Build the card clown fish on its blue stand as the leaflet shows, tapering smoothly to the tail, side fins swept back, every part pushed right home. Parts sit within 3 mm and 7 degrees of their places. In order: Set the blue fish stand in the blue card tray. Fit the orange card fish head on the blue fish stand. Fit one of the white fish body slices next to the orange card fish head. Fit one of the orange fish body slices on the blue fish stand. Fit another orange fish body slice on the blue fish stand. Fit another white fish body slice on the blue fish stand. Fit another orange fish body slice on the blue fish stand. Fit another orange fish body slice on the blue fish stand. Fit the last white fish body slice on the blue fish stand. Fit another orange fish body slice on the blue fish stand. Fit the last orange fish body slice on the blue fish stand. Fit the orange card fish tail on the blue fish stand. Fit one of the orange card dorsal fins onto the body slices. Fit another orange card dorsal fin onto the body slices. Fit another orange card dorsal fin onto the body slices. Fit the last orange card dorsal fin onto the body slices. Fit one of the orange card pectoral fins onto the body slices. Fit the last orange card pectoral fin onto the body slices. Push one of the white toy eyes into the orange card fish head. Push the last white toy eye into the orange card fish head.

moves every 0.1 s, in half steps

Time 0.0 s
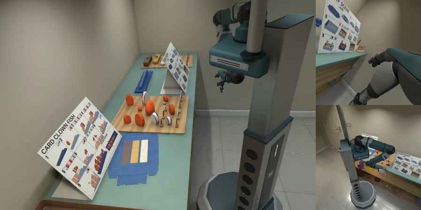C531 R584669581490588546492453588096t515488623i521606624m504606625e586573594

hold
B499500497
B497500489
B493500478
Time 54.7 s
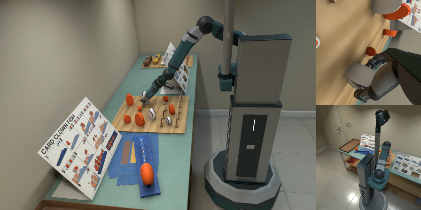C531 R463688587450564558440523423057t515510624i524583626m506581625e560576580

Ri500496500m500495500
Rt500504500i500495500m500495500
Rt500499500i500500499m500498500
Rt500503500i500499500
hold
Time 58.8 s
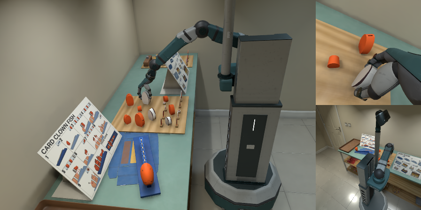C531 R463687589511595473413523543053t516512624i524580625m507580625e557583587

R506452501512472490500t500515498i499494500m500492499
R510458503519454485500m500491499
R512468504521446481500m499490498
R513476502519442480500
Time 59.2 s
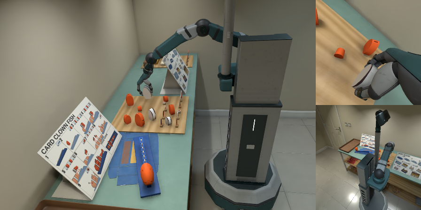C531 R466679591529595492406530516051t516513624i523579625m506579626e558581587

R515480501517442480500
R514482503514442480500
R514484503514442482500
R517484502512440481500
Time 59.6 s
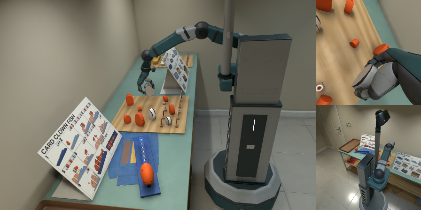C531 R469675592540590518412543479051t516513624i523579625m506579626e556584586

R517482502510440480500
R519484503507440481500
R521484504506440483500
R520482505505440482500
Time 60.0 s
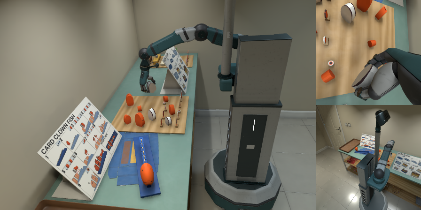C531 R473671594537583541436555446051t516513624i523579625m506579626e555587585

R520482505503440481500
R519484507500440482500t499514499i500494500
R519484507498440481500
R519482507497440483500
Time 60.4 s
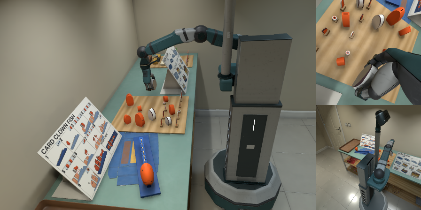C531 R477668596526579556474561425051t515513625i523579626m506579626e554589585

R521482506496440482500
R523482507493440483500
R523482507491440482500
R522480509489442481500
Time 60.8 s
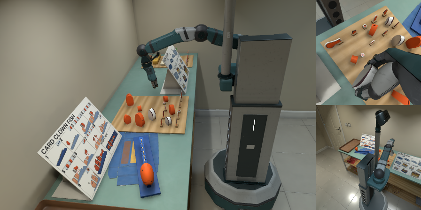C531 R481664598509580559518557420051t515513625i523579626m506579626e555588584

R521480511487442482500
R523482512484442483500
R523480512482442482500
R521478511480444481500
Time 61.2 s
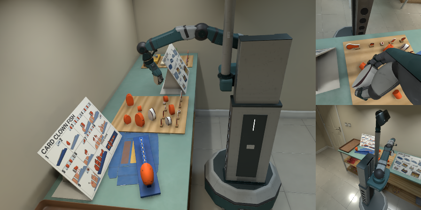C531 R485660600495587549558542431051t515513625i523579626m506579626e555586585

R520480510478446482500
R520482510477448484500
R516482508480456487500
R512486506483466489500
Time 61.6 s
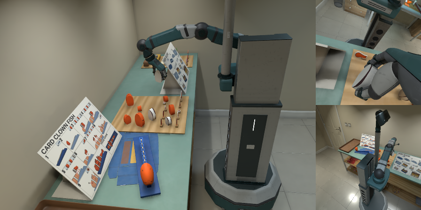C531 R489656602490594532583525451051t515513625i523579626m506579626e556586587

R507492504490482493500
hold
hold
R501500498500500500500
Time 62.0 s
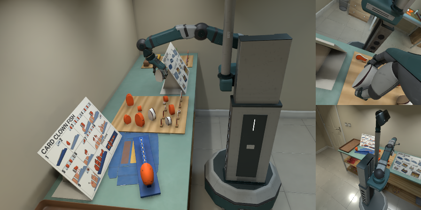C531 R490655602491595529586522455051t515513625i523579626m506579626e556586588

B496500499
B489500499
B480500500
B471500500
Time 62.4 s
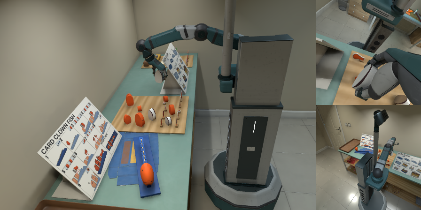C531 R489656596491595528586522455051t515513625i523579626m506579626e555586584

B464500500
B457500500
B451500500
B445500500
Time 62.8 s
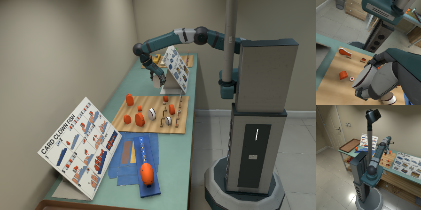C531 R485656577491595528586522455051t515513625i523579626m506579626e552586566

B440500500
B435500500
B432500499
B430500499
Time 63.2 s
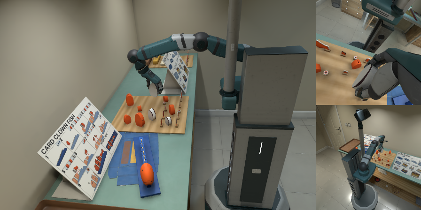C531 R481655549491595528586522454051t515513625i523579626m506579626e547586538

B430500500
B430500500
B430500500
B432500499
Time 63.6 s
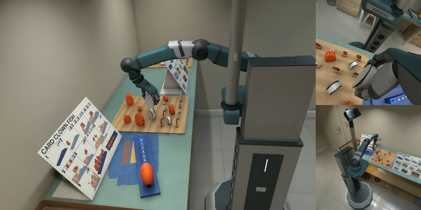C531 R476655519491595529586522454051t515513625i523579626m506579626e542586508

B435500499
B439500500
B444500500
B449500500
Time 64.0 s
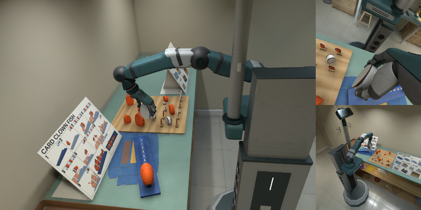C531 R471655493491595529586522454051t515513625i523579626m506579626e538586482

B455500500
B462500500
B470500500
B478500500
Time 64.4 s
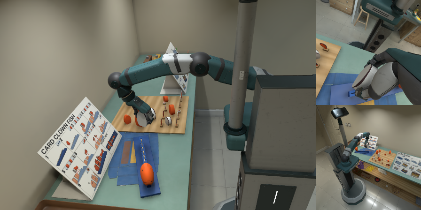C531 R469655478491595529586522454051t515513625i523579626m506579626e535586465

B487500499
B495500500
B502500507
B507500518
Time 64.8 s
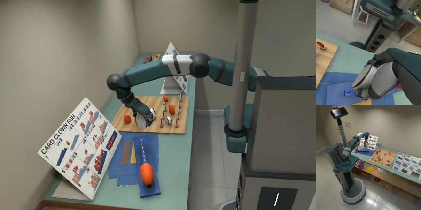C531 R468656475490595528587522455051t515513625i523579626m506579626e534586462

B511500531
R499500497 B515501544
B519501555
B522501562
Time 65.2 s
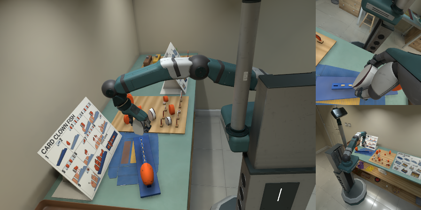C531 R465656462487595527592522468051t515513625i523579626m506579626e533587458

R501498498 B524502568
B526502574
B526502575
B526502575
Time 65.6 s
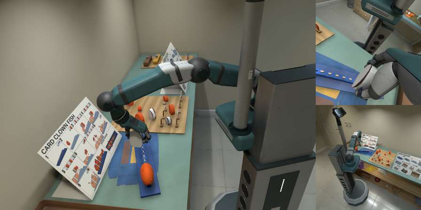C531 R464655440481595523597522489051t515513625i523579626m506579626e531587452

B526502574
B524502568
B522501561
B519501553
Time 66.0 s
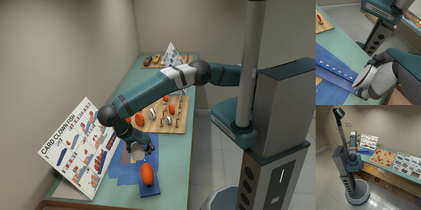C531 R468655421477595519597522509051t515513625i523579626m506579626e531587445

B515501544
R501500503 B511501532
B506500518
hold
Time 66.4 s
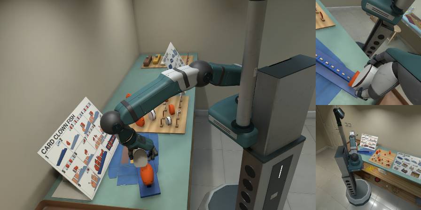C531 R470656413475595517596522517051t515513625i523579626m506579626e531586443

R499500502
hold
R499498502
hold
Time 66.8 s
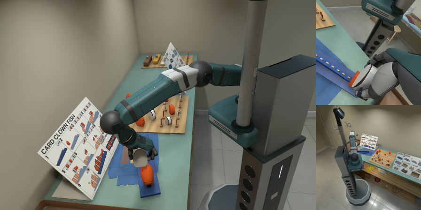C531 R470655414475595517596522517051t515513625i523579626m506579626e531586443

hold
R503498524499500497500
R506502550498500495500
R505524561498498490500
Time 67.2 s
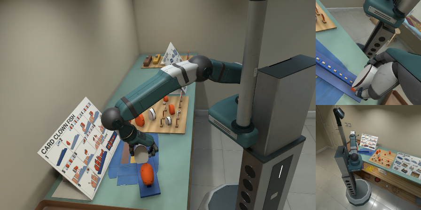C531 R471656420478596516597520517051t515513625i523579626m506579626e531583446

R504550554497494487500
R504574527498494490500
R504584502
R505572491
